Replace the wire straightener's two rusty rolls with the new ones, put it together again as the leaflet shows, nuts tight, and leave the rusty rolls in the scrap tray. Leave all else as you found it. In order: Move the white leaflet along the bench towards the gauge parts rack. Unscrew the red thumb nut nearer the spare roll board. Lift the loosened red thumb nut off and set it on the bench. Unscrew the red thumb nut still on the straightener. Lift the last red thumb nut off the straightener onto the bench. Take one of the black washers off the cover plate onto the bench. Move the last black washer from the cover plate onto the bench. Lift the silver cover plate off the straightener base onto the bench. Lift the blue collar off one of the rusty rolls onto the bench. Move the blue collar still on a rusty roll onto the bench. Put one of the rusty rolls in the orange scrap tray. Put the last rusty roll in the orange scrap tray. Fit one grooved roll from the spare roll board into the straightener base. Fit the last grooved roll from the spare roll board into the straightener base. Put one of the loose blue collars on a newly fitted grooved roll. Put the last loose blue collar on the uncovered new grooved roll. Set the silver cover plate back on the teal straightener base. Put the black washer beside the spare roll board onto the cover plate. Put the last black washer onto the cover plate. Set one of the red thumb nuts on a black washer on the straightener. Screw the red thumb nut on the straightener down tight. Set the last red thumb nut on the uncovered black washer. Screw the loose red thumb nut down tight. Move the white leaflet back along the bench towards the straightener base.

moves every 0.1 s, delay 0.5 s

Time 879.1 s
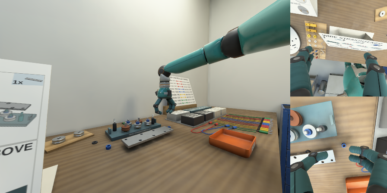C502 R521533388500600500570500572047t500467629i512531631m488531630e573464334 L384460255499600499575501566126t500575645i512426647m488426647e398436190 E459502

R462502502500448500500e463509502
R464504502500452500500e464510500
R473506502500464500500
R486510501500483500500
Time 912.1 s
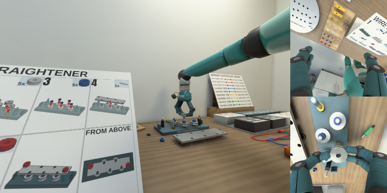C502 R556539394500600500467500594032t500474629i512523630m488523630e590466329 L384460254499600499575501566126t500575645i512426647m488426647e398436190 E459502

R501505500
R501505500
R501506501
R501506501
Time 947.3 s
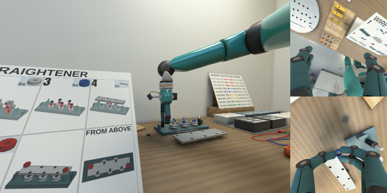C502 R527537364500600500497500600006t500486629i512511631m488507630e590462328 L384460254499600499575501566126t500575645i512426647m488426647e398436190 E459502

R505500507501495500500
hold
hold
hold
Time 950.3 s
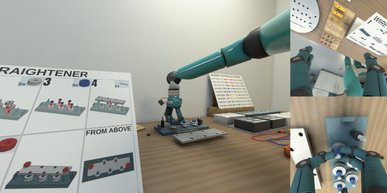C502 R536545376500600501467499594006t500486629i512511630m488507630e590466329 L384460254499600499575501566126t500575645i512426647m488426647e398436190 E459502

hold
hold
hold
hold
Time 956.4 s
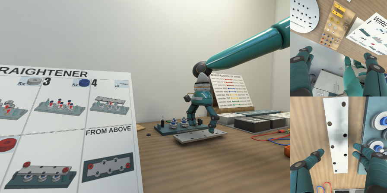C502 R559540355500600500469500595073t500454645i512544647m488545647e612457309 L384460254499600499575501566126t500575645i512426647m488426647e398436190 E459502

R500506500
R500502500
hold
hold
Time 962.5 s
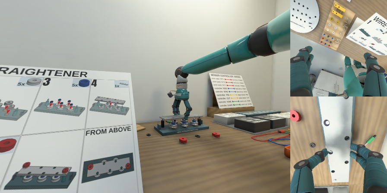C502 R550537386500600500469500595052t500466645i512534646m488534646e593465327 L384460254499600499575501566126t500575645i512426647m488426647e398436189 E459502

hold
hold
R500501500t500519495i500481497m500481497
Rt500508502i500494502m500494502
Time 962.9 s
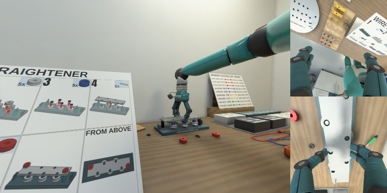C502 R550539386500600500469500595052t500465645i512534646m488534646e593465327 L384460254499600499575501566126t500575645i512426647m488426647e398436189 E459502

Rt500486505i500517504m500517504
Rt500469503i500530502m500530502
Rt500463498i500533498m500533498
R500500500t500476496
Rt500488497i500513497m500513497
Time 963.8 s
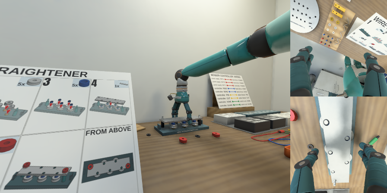C502 R550540386500600500469500595120t500430647i512567648m488567648e593466327 L384461254499600499575501566126t500575645i512426647m488426647e398436189 E459502

R499492500t500511499i500490499m500489499
R497488499t500509500i500489500m500489500
R493487497t500507500i500489500m500488500
R488489495t500506500i500488500m500488500
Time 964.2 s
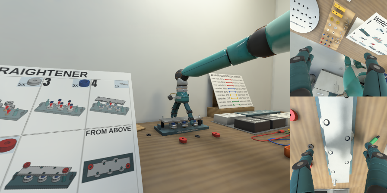C502 R550540386500600500469500595126t500427646i512571647m488571647e593466327 L384460254499600499575501566126t500575645i512426647m488426647e398436189 E459502

R483492493500501500500t500506500i500489500m500488499
R478496491t500506499i500489495m500488493
R475499489t500508500i500488491m500487489
R474500488t500509499i500487485m500488486e490497505
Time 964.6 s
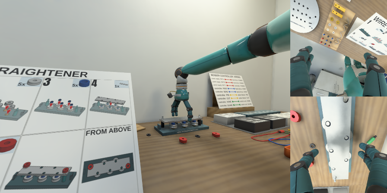C502 R548535386500600501469499595097t500441646i512556647m488555647e593465327 L384460254499600499575501566126t500575645i512426647m488426647e398436189 E459502

R473500489t500509495i500489488m500489490
R473500489t500509492i500490493m500490495
R473500488t500509489i500490498m500491499
R474500488t500512489i500495500m500495500
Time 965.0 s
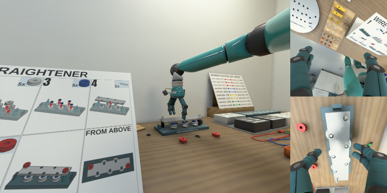C502 R538533381500600501470499595069t500450646i512538640m488536638e591464328 L384460254499600499575501566126t500575645i512426647m488426647e398436190 E459502

R474500489t500510492i500495500m500495500
R473500489t500508496i500496500
R473501489t500506499
R474503488t500505500
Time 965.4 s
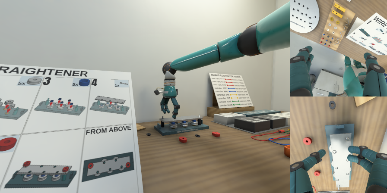C502 R527533376500600500470500595044t500463636i512525631m488524631e586464330 L384460254499600499575501566126t500575645i512426647m488426647e398436190 E459502

R475507489t500504500
R476512490t500506497i500497498m500496498
R481517492t500501499i500499499m500499499e486503504
R486521493t500504498i500496498m500496498
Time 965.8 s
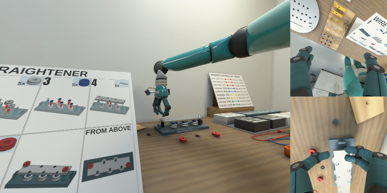C502 R515533371500600500470500595029t500474630i512520631m488520631e580464333 L384460254499600499575501566126t500575645i512426647m488426647e398436190 E459502

R490522496t500500501i500501501m500502501
R495522497
R498518499
R499514500
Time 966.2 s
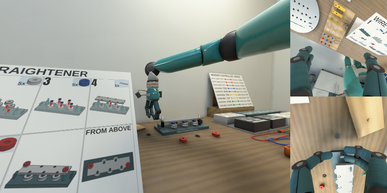C502 R507538367500600500470500595023t500479628i512519630m488518630e573466335 L384460254499600499575501566126t500575645i512426647m488426647e398436190 E459502

R500511500
R500506500
R500503500
hold
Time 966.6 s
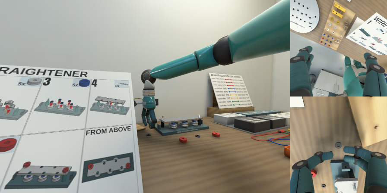C502 R504548366500600500470500595023t500479629i512519630m488520630e570470336 L384460254499600499575501566126t500575645i512426647m488426647e398436190 E459502

R500501500
hold
hold
hold
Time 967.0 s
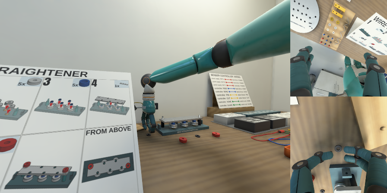C502 R504550366500600500470500595024t500479629i512519630m488520630e569471337 L384460254499600499575501566126t500575645i512426647m488426647e398436190 E459502

R499506499
R498511498
R498512499
R499509500
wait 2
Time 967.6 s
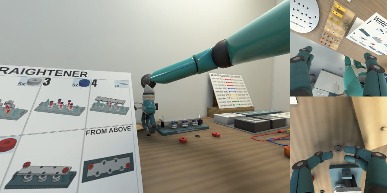C502 R504551366500600500470500595024t500479629i512519630m488520630e569472337 L384460254499600499575501566126t500575645i512426647m488426647e398436190 E459502

hold
R500501500
hold
R500502500
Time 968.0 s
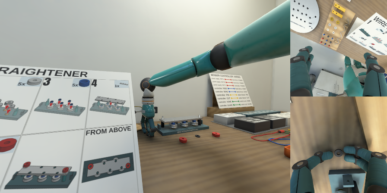C502 R503555366500600500470500595024t500479629i512519630m488520630e568473337 L384460254499600499575501566126t500575645i512426647m488426647e398436190 E459502

hold
Rt500500501i500501501
hold
Ri500502501
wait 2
Rt500505501i500496501m500495501
Rt500505500m500495500
Ri500495500m500495500
Rt500503500i500495500m500495500
Ri500495500m500495500
Rt500500501i500495500m500495500
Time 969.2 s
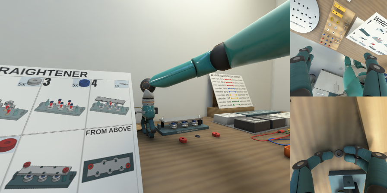C502 R503555366500600500470500595022t500480629i512519630m488519631e568474337 L384460254499600499575501566126t500575645i512426647m488426647e398436190 E459502

Rt500499500i500499500m500499500
Rt500502498i500499498m500499498
hold
Rt500504499i500497499m500497499
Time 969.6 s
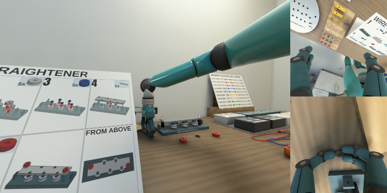C502 R503555366500600500470500595012t500484629i512514630m488514631e568474337 L384460254499600499575501566126t500575645i512426647m488426647e398436190 E459502

hold
hold
Rt500502499
R500497500
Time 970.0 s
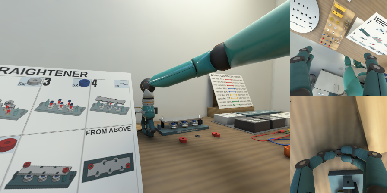C502 R503555366500600500470500595012t500485629i512514630m488513630e568474337 L384460254499600499575501566126t500575645i512426647m488426647e398436190 E459502

R500491500
R500478500
R501464500
R506458504
R515463512
R526475521
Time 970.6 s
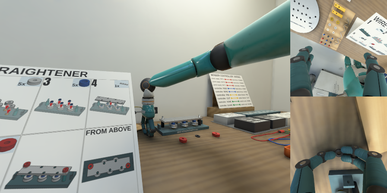C502 R503554366500600500470500595011t500484629i512513631m488512631e569473337 L384460254499600499575501566126t500575645i512426647m488426647e398436190 E459502

R534488527
R537497528
R533500526e511498496
R525500520
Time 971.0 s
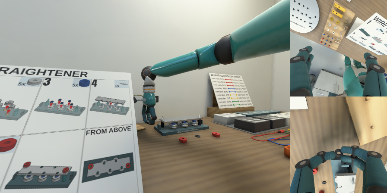C502 R506538368500600501470500595011t500484629i512513631m488512631e573467335 L384460254499600499575501566126t500575645i512426647m488426647e398436190 E459502

R516499513
R509501507
R504500503
hold
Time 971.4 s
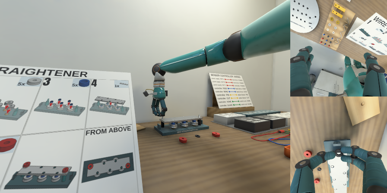C502 R521535379500600500470500595011t500484629i512513631m488512631e579466333 L384460254499600499575501566126t500575645i512426647m488426647e398436189 E459502

hold
hold
hold
R499501500
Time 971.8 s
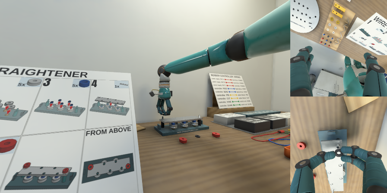C502 R525535383500600500470500595011t500484629i512513631m488512631e580466333 L384461254499600499575501566126t500575645i512426647m488426647e398436189 E459502

R497501499
R496501498
R496502498
R496502498
R496503498
R497503498
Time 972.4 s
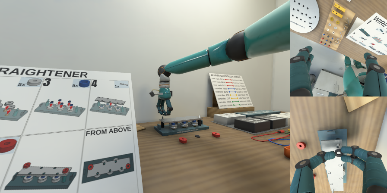C502 R525535383500600500470500595011t500484629i512513631m488512631e580467333 L384461254499600499575501566126t500575645i512426647m488426647e398436189 E459502

R498505499
R500505500
R500505500
R500505500
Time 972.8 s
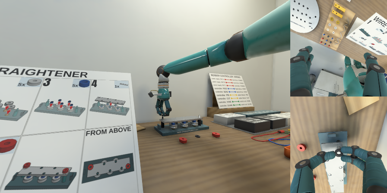C502 R523536382500600500470500595011t500484629i512513631m488512631e579467333 L384461254499600499575501566126t500575645i512426647m488426647e398436189 E459502

R500506500
R500505500
R500504500
R500503500
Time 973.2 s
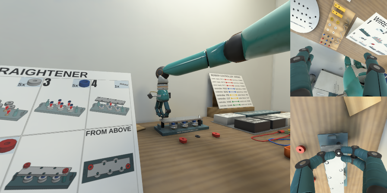C502 R523538382500600500470500595011t500484629i512513631m488512631e579468333 L384461254499600499575501566126t500575645i512426647m488426647e398436189 E459502

hold
hold
Rt500501499i500498499m500499499
Rt500500501i500499500m500499500
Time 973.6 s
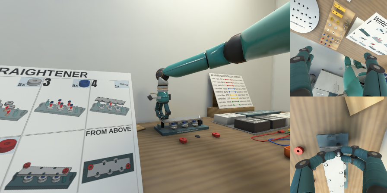C502 R523540382500600500470500595011t500484629i512513631m488512631e579468334 L384461254499600499575501566126t500575645i512426647m488426647e398436189 E459502

Rt500498500i500502500m500502500
Rt500497500i500503500m500503500
Rt500495500i500505500m500505500
Ri500506500m500507500
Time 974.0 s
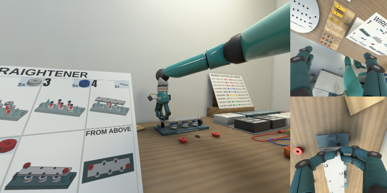C502 R523540382500600500470500595011t500484629i512513631m488512631e579469334 L384461254499600499575501566126t500575645i512426647m488426647e398436189 E459502

Ri500506500
Rm500503500
Ri500501500
hold
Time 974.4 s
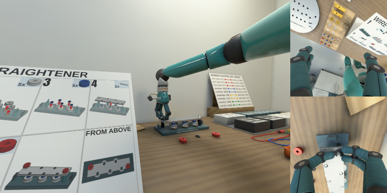C502 R523541382500600500470500595017t500481629i512516631m488515631e579469334 L384461254499600499575501566126t500575645i512426647m488426647e398436189 E459502

hold
R500499500
R501493500
R502484499
R508482495500495500500
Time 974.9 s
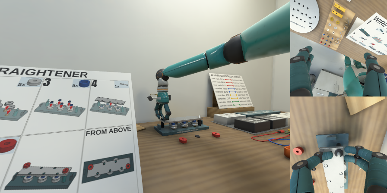C502 R523541382500600500470500595024t500479629i512521631m488520631e579469334 L384461254499600499575501566126t500575645i512426647m488426647e398436189 E459502

R520488489500488500500
R532495483500480500500
R541498478499475500500
R546500476499471500500
R547501475499470500500
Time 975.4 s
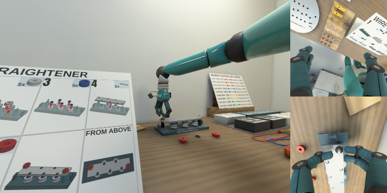C502 R524535381500600501467499595024t500479629i512520631m488520631e581467333 L384461254499600499575501566126t500575645i512426647m488426647e399436189 E459502

R544507476499472500500
R540518478499476500500
R532528483499483500500
R519533490500492500500
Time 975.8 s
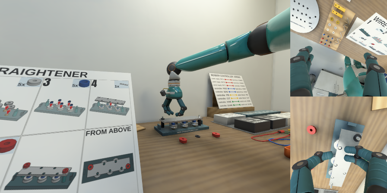C502 R543534371500600501432499574024t500479629i512520631m488520631e597463324 L384461254499600499575501566126t500575645i512426647m488426647e398436189 E459502

R509531496
R503522499
R500512500500500500500
hold
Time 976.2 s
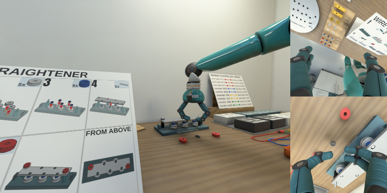C502 R558541363499600500414499551024t500479629i512520631m488520631e609459313 L384461254499600499575501566126t500575645i512426647m488426647e398436190 E459502

hold
hold
hold
hold
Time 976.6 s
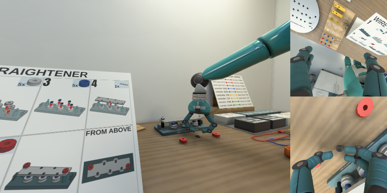C502 R560551362500600501413499549024t500479629i512520631m488520631e608460314 L384461254499600499575501566126t500575645i512426647m488426647e398436189 E459502

R499506501500497500500
R498512501500495500500
R499513501500496500500
R500510501
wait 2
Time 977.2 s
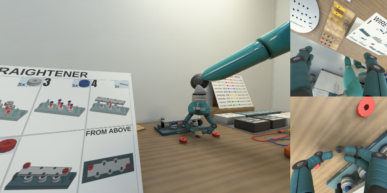C502 R560551362499600501413499549024t500479629i512520631m488520631e608461314 L384461254499600499575501566126t500575645i512426647m488426647e398436189 E459502

hold
Rt500504500i500496500m500496500
Rt500505500m500495500
Ri500496500
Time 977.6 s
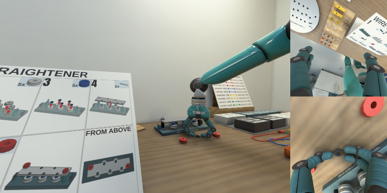C502 R559556363499600501410499545024t500479629i512520630m488519630e607462316 L384461254499600499575501566126t500575645i512426647m488426647e398436189 E459502

Rt500503501i500496501m500496501
Rt500502501i500496501m500496501
Rt500503500i500496500m500495500
R500502500t500503500i500495500m500495500
Rt500500499i500499499m500499499
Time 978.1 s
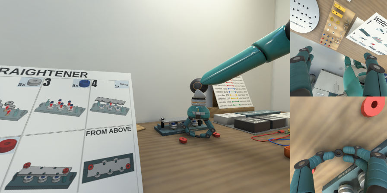C502 R560556363499600501410499545016t500483629i512517630m488515630e607462316 L384461254499600499575501566126t500575645i512426647m488426647e398436190 E459502

Rt500502498i500498498m500498498
hold
Rt500503499i500497499
hold
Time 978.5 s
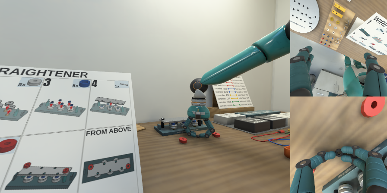C502 R559556363499600501410499545011t500485630i512513631m488512631e607462316 L384461254499600499575501566126t500575645i512426647m488426647e398436190 E459502

hold
R501493500
R501482500
R501465501
R503454504
R510458517
